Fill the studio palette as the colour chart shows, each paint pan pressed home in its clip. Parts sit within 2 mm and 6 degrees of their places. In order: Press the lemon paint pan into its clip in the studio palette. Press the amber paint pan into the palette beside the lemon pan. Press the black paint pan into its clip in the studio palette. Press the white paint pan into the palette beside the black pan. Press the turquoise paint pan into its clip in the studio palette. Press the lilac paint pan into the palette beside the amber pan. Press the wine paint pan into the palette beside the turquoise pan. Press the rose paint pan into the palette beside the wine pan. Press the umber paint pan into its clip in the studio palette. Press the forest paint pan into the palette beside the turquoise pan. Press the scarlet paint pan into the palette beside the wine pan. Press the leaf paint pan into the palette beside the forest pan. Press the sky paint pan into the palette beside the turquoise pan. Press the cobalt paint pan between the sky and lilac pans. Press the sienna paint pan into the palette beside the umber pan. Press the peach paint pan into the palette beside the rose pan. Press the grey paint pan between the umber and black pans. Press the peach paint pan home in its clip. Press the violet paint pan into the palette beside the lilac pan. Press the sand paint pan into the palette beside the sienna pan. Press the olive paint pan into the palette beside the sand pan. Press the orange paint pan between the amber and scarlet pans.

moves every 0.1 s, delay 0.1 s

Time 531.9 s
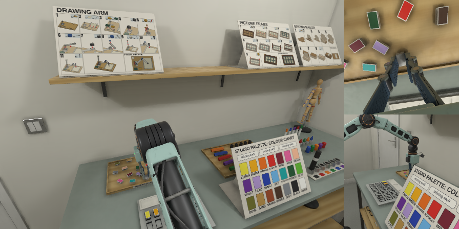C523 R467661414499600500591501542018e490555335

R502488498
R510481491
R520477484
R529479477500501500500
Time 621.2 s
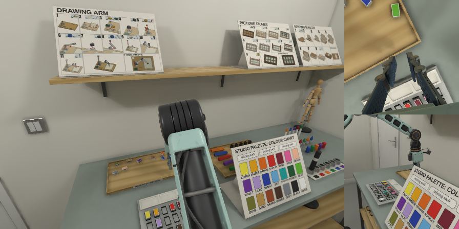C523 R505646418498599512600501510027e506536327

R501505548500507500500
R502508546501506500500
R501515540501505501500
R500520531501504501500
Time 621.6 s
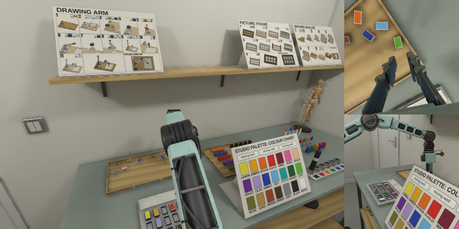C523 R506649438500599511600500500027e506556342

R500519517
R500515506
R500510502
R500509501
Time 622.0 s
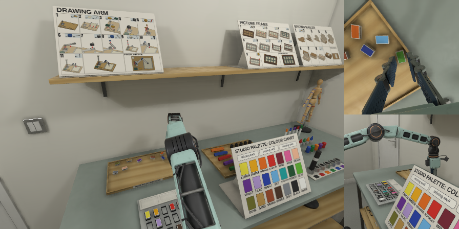C523 R506657444499599511600501497027e508571349

R499507500
R499505500
hold
hold
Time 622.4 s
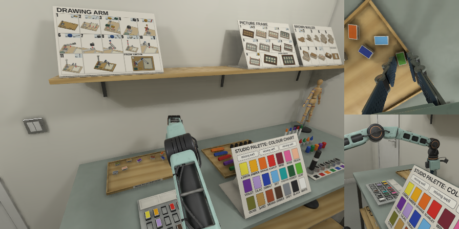C523 R506660444499599512600501497027e508572349

hold
R500501501500500500497
R499502502500500500485
hold
hold
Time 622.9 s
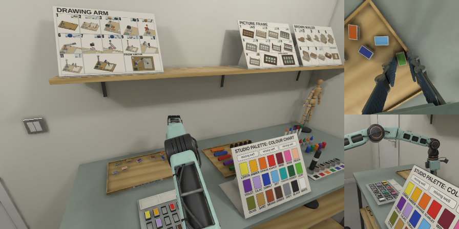C523 R506660444499599512600501497027e508572349

hold
hold
hold
hold
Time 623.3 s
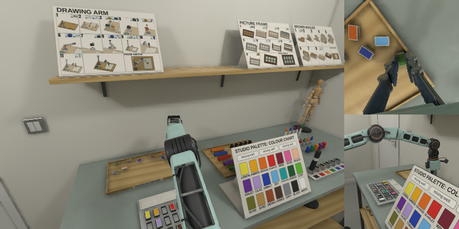C523 R506660444499599512600501497018e508573349

hold
R500500500500500500490
hold
hold
hold
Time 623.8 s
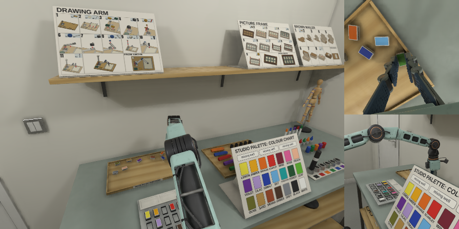C523 R506660444499599512600501497018e508573349

hold
R500495500
R501489498
R504481490500499500500
R508476480500497500500
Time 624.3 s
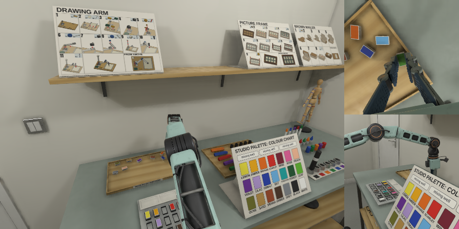C523 R506657443499599512600501497018e508571349

R511477469500495500500
R513483460500494499500
R514488456499494499500
R515491456498494500500
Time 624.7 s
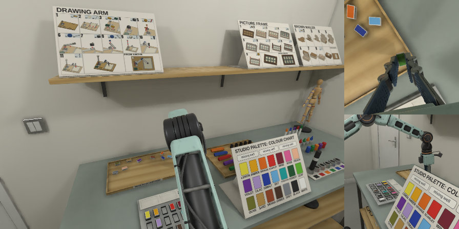C523 R511648429498599513600501505018e508550338

R515494456498494500500
R515495456499495500500
R515496455499495500500
R516497455499494499500
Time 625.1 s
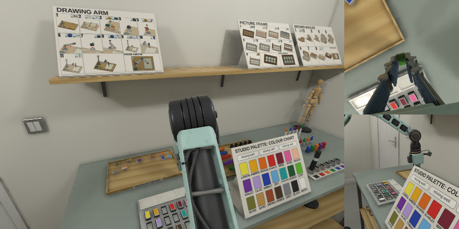C523 R518645410497599513599501514018e512534325

R516499457499494499500
R516499457499494500500
R517500457498494500500
R517501457499494500500
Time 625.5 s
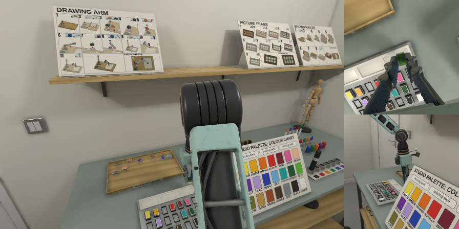C523 R525645391496599513597501523018e516523311

R516505457499494500500
R515509457499494500500
R513517464499496499500
R510522473499497499500
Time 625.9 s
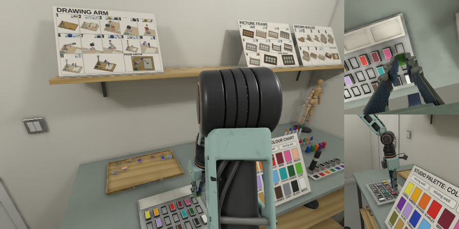C523 R531648373495599512595501532018e521517300

R505520485
R502514495
R500509499
R499506500
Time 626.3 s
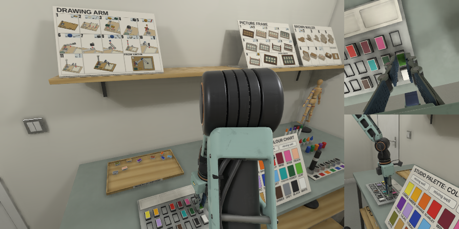C523 R533655367496599511594500533018e523517301

hold
R500501500
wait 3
R500501501
R499502501
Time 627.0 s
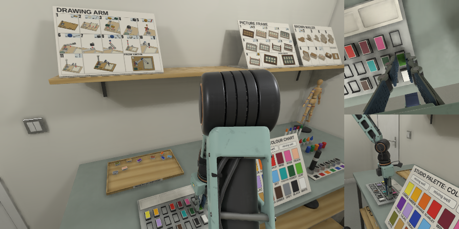C523 R533657367496599511594500533018e523518302

R499503500
Re497501502
R500502500
R500503500
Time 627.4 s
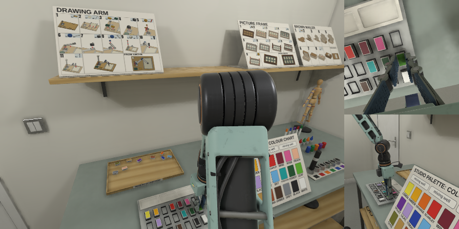C523 R533658367496599511594500533018e522518303

hold
R500502500
R500503500
R500503500
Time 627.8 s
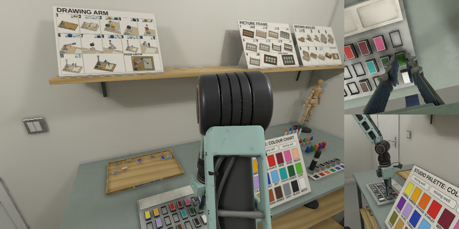C523 R533659367496599511594500533018e522518304

R501503500
R501504500
R501506500
R501507500
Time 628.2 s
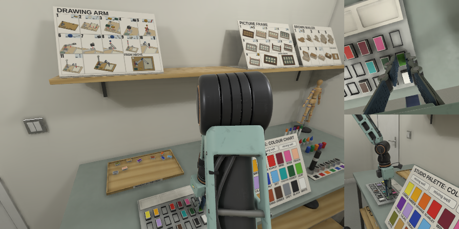C523 R533659367495599511594501533018e522519305

hold
hold
R501505500
R500503500
R500501501
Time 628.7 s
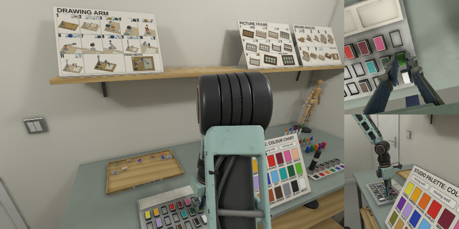C523 R533659367496599511594500533018e522519304

R501500501
hold
R500499501
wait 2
R500499501500500500515
R500499501500500500506
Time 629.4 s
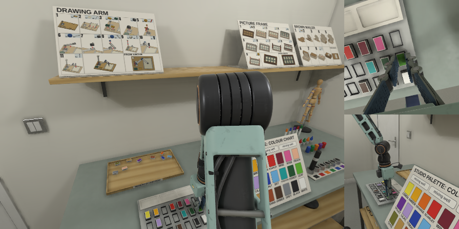C523 R533659367496599511594500533018e522518304

hold
hold
hold
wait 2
R500495500
